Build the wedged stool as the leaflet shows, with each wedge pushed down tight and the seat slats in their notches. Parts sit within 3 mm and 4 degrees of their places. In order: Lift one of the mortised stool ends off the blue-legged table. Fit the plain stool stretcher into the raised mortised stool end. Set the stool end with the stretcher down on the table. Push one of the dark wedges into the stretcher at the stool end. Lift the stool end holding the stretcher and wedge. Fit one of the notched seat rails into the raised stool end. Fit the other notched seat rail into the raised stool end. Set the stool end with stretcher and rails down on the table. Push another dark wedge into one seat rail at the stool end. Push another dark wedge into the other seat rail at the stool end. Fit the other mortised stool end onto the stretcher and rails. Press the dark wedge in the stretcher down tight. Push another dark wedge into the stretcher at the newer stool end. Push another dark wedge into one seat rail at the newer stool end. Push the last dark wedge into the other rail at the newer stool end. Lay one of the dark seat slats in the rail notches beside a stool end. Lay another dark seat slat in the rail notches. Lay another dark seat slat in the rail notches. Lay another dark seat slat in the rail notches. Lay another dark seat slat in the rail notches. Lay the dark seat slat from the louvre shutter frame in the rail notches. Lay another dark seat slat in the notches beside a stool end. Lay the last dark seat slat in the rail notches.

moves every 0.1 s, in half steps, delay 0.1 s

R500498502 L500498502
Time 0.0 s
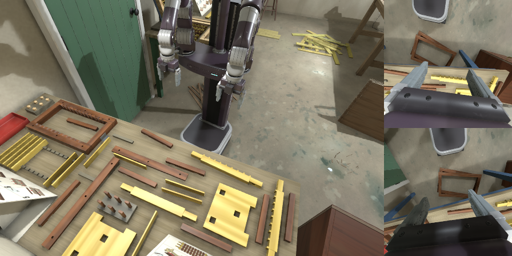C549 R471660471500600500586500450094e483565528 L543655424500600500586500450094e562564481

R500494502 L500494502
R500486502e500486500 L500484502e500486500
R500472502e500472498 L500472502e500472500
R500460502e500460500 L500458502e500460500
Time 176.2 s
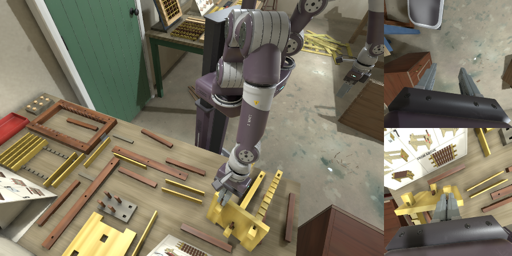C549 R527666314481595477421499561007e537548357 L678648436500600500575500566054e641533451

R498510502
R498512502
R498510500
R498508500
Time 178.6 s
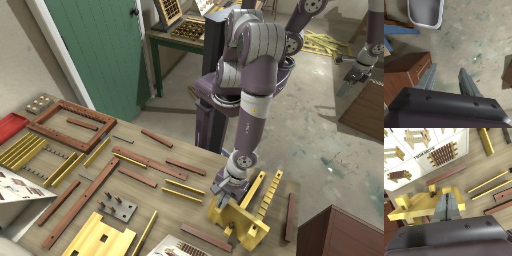C549 R526671313481595476421499561007e536553356 L678648436500600500575500566054e641533451

hold
R498498502
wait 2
R498490502
R498480502
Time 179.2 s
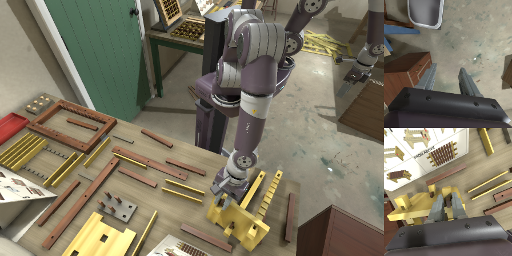C549 R526671313481595476421499561022e536553356 L678648436500600500575500566054e641533451

R494464502498502500500
R484454503498506500504
R460460505496514504500
R433476509496524506500
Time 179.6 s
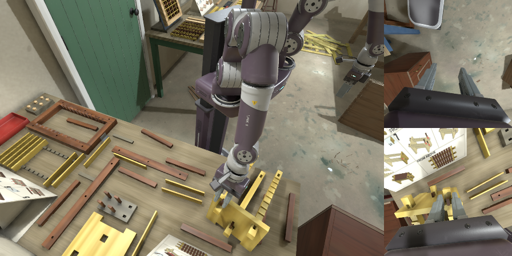C549 R525664313481595476422500562026e536547358 L678648436500600500575500566054e641533451

R400498510495534508500
R374514508495542510500
R362520511495546510500
R361520515495548510500
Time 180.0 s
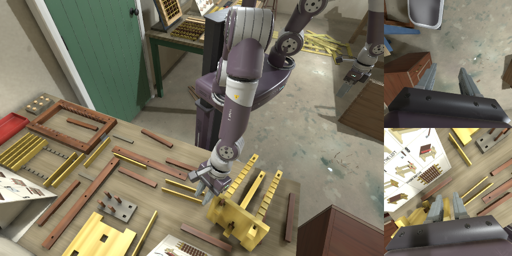C549 R506663315471593478438499578026e528548360 L678648436500600500575500566054e641533451

R361522517497548508500
R363524515498548506500
R363524515498548504500
R365522519500548502500
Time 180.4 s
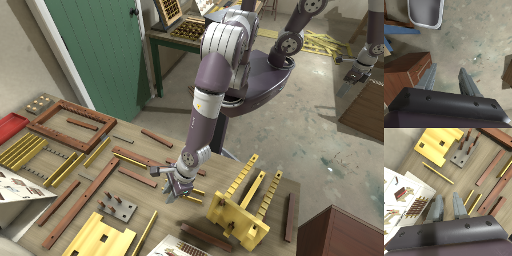C549 R477668318461591488467498594026e514555356 L678648436500600500575500566054e641533451

R367524521500546500500
R369526521498544498500
R371526518498544496500
R373524514496542494500
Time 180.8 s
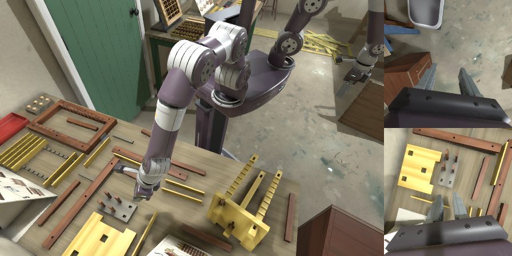C549 R450674322460592501500499600026e497564352 L678648436500600500575500566054e641533451

R375522512493540493500
R377522512493538491500
R393526511491532491500
R414532507491526493500
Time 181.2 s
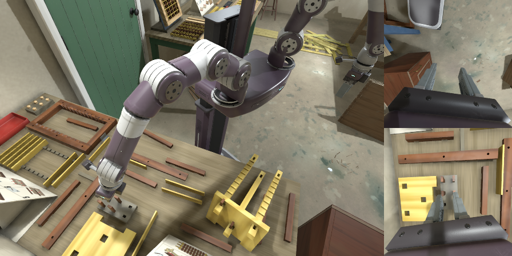C549 R423679325468594509529500596026e480577353 L678647436500600500575500566054e641533451

R444534504494516496500
R470532502496508498500
R488522499
R496510500
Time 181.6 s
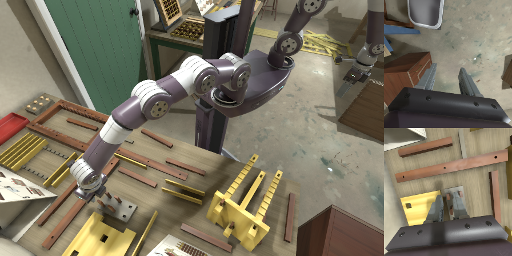C549 R410686326474596509542502591026e472593355 L678647436500600500575500566054e641533451

hold
hold
hold
hold
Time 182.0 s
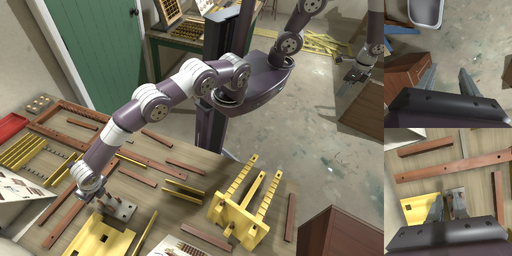C549 R410687326474596509542503591026e472595355 L678648436500600500575500566054e641533451

hold
R504498502
hold
R504498500
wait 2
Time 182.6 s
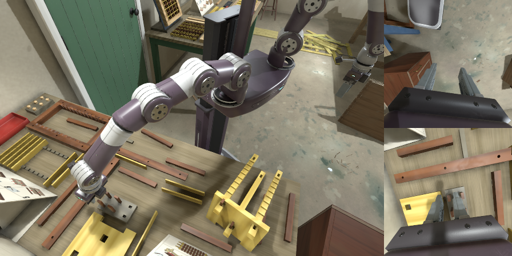C549 R410687326474596509542503591026e472595355 L678648436500600500575500566054e641533451

hold
R500506502
R498516502
R498524500
R498526498500498500500
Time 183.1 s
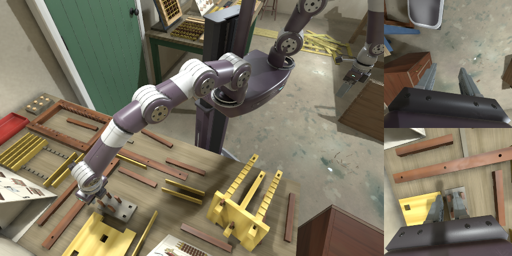C549 R410689326474596509542503591026e472597355 L678648436500600500575500566054e641533451

R500528500
R500526500
R500524502
R502520502
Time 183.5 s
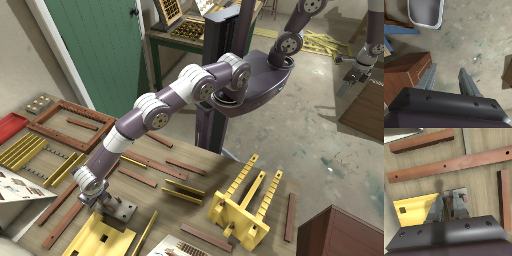C549 R409695325474596509541503591026e472604355 L678647436500600500575500566054e641533451

R500512502
hold
hold
hold
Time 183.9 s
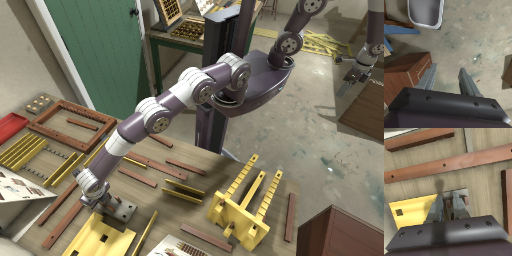C549 R409698325474596509541503591026e472607355 L678647436500600500575500566054e641533451

hold
R502498502500500500474
hold
hold
hold
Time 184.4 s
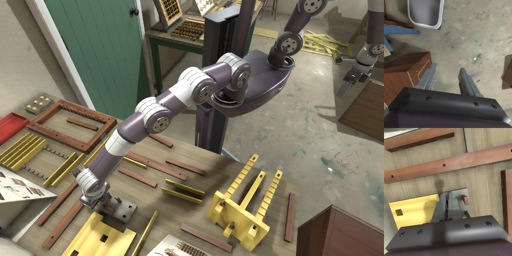C549 R409698326474596509541502591008e472607355 L678648436500600500575500566054e641533451

hold
hold
R500490500
R502478500
R504460502
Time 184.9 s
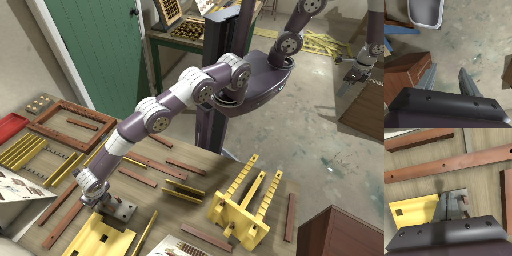C549 R409698326474596509541502591007e472607355 L678647436500600500575500566054e641533451

R510446501498498502500
R530440496500494504500
R554446492502490506500
R579456488505482510500
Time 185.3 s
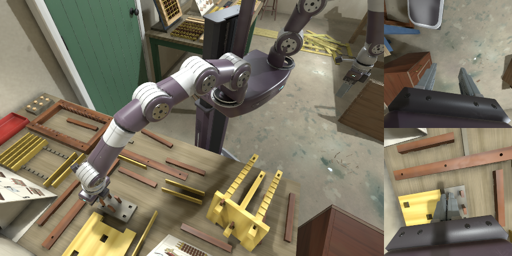C549 R413687325471595508538504592007e473593355 L678647436500600500575500566054e641533451

R601464486505476514500
R617466481505472516500
R625464478503470514500
R626462476501468514500
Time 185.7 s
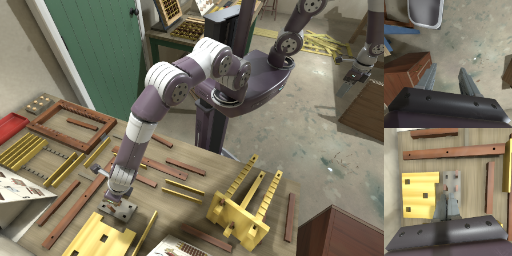C549 R434680320460591504521505598007e485575351 L678648436501600500575500566054e641533451

R626460476499466512500
R628460474497466510500
R630462474495464508500e595466529 Le502500500
R632464475493462507500
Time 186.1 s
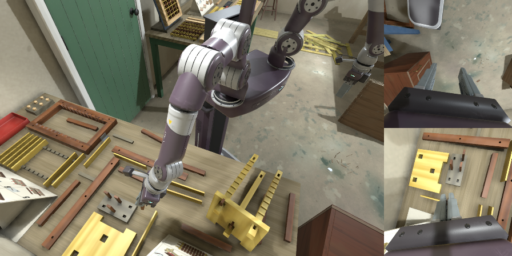C549 R460671314452587492496507600007e505564352 L678648436501600500575500566054e641533451

R633464477492462505500
R630464475494462502500
R628466474494460500500
R630468472494460496500
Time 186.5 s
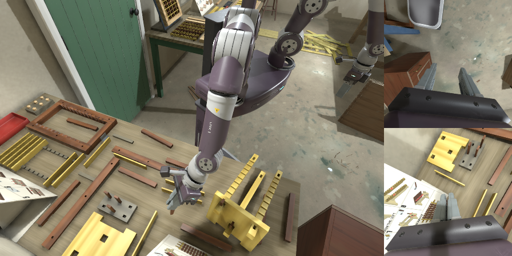C549 R487664308452584474469511594007e523558359 L678648436500600500575500566054e641533451

R630470472496460494500
R628468472496458494500
R628466474497458492500
R632466475499458492500
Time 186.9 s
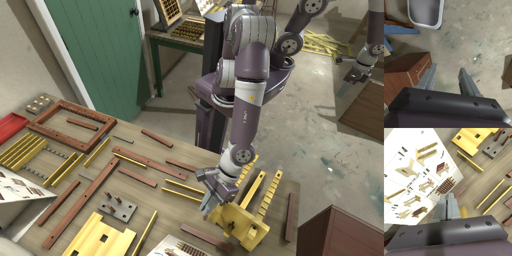C549 R514657302464584458443516581007e534553365 L678648436500600500575500566054e641533451

R634468475501458490500
R627480478501462490500
R609494483503466492500
R579510490502476494500
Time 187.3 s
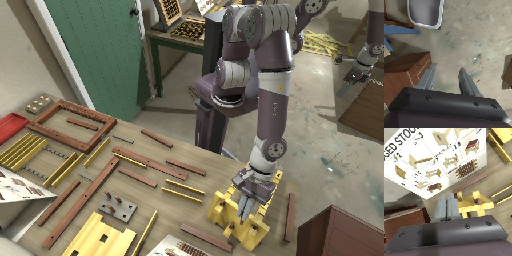C549 R541652297481585452425519563007e542547366 L678648436500600500575500566054e641533451

R548520494502486494500
R522522500500492496500
R506518504
R500510504
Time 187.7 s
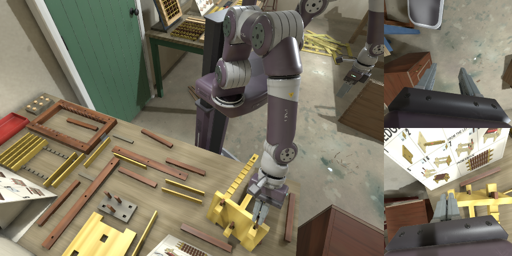C549 R550656296488586451419520555007e546550364 L678648436500600500575500566054e641533451

hold
hold
hold
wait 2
R494498502
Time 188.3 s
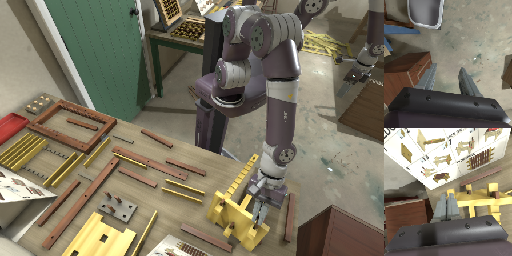C549 R550657296488586451419521555007e546551364 L678648436500600500575500566054e641533451

hold
hold
hold
R500502502
R500506502502500500500
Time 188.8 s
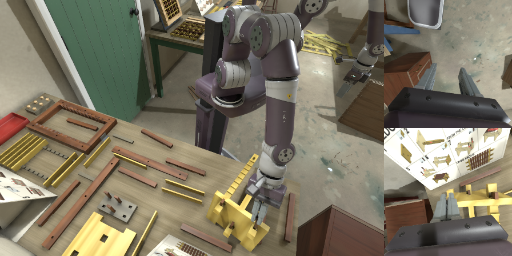C549 R549657296488586451419521555007e546551364 L678648436500600500575500566054e641533451

R500508502
R500510502
R500510504500500502500
R498506504
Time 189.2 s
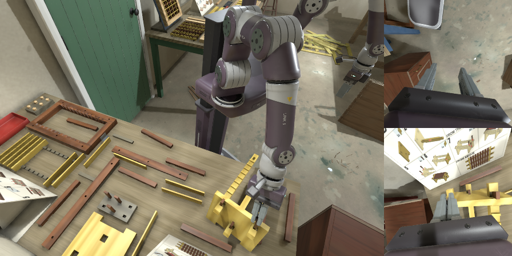C549 R550659296488587452419520555007e546552363 L678648436500600500575500566054e641533451

hold
R496500504
R494500504
R496500500502500504500
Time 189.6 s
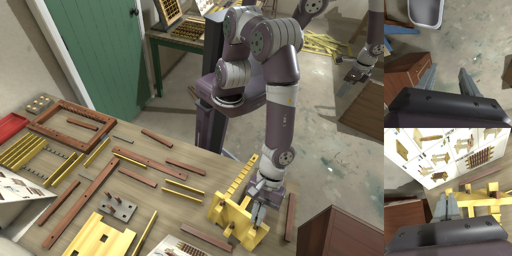C549 R550660297487587452419519555007e546553363 L678648436500600500575500566054e641533451

R500502498507502509500
R502504498509502511500
R502506498507502509500
R502506498505502508500
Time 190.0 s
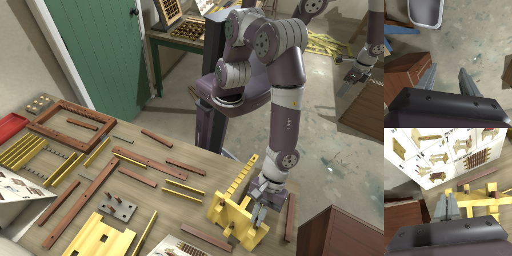C549 R550660296483588455419513557007e549552359 L678648436500600500575500566054e641533451

R502504498505502508500
R502504498507502507500
R504504498505502508500
R504504498505502508500
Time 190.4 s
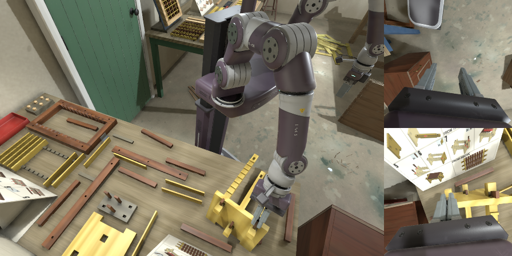C549 R550662295477589460419505558007e552553355 L678648436500600500575500566054e641533451

R504504496504502506500
R502506498504502504500
R500508498
R498508498
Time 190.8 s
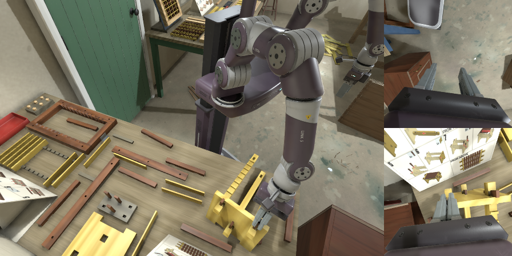C549 R551663295472589464420499560007e554554352 L678648436500600500575500566054e641533451

R498510500
R498510500
R496510500
R496510500498502500500
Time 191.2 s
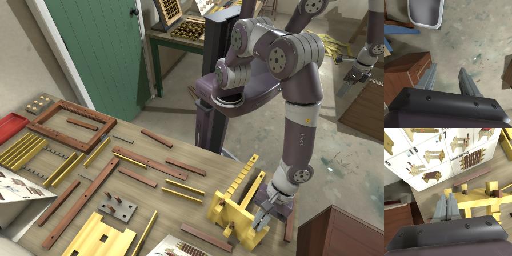C549 R551666294472589464420499560007e554556351 L678648436500600500575500566054e641533451

R496510500
R498512500
R498510500
R498508500
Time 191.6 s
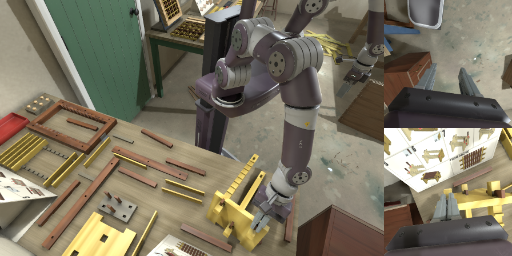C549 R551668294471589463421500561007e555558350 L678648436500600500575500566054e641533451

R498506500
R498506500
R498504500
R498504500
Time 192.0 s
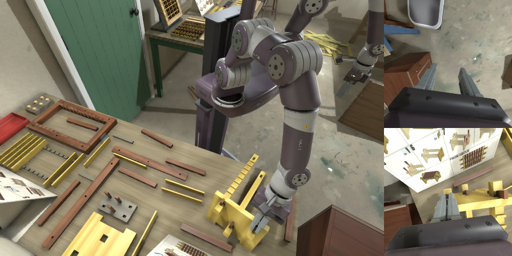C549 R551669294471589463421500561007e555559349 L678648436500600500575500566054e641533451

R498504500
R498506500
R498506498
R498506498
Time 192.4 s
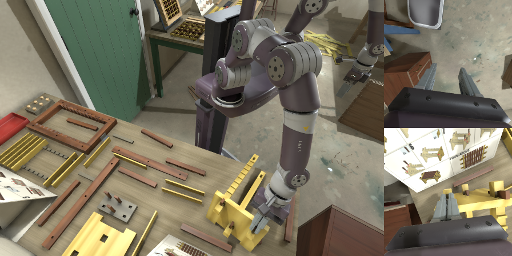C549 R551670294471589463421500561007e555560349 L678648436500600500575500566054e641533451

R498508498
R498510498500500500500
hold
R498500500
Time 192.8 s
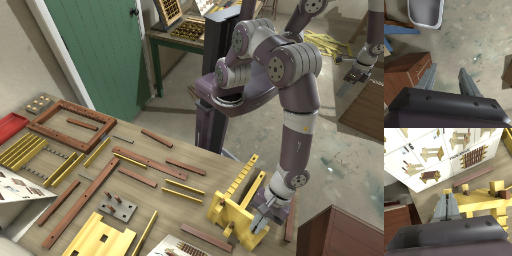C549 R551671294471589463421500561007e555561349 L678648437500600500575500566054e641533451

hold
hold
hold
hold
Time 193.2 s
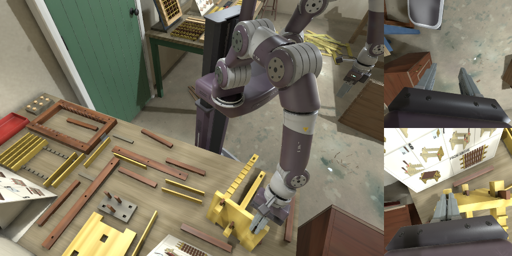C549 R551671294471589464421499561007e555560349 L678648436500600500575500566054e641533451

hold
R500500500500500500515
hold
hold
hold
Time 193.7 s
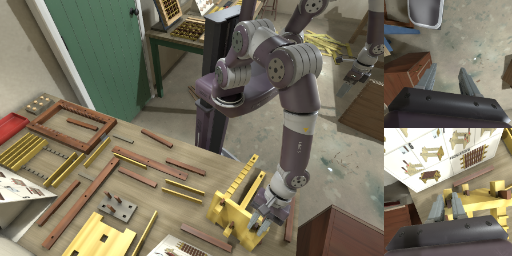C549 R551671294471589464421499561022e555561349 L678648436500600500575500566054e641533451

hold
hold
R498490502
R498478502
R494462502500504500500
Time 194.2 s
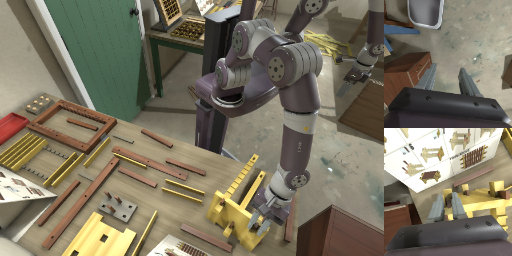C549 R551670294471589464421499561022e555560349 L678648436500600500575500566054e641533451

R488454503500508498540
R472460502498520496540
R454472504496534494530
R430492506493552493500
